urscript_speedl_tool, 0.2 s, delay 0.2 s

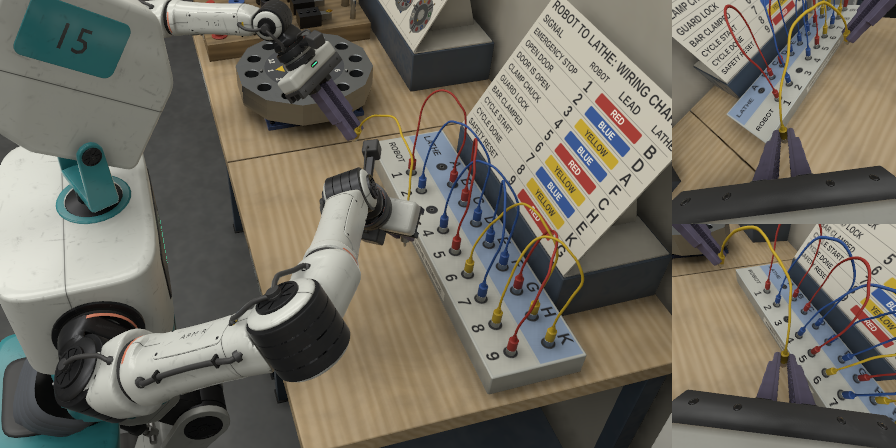R 113 867 883, 37 78 51, 90 -15 -42, 14. L 32 868 1169, 58 78 -25, -54 13 -83, 14. Base. Camera 973, 0 69 72, 100 0 0

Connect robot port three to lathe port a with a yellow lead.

speedl(in_tool([0.070, -0.018, 0.086, -0.11, 0.58, 0.42]), a=5) # right
rq_move(255) # right
speedl(in_tool([0.044, -0.054, 0.069, 0.08, 0.56, -0.37]), a=5) # left
rq_move(255) # left
set_base([0.000, 0.000, 0.00])
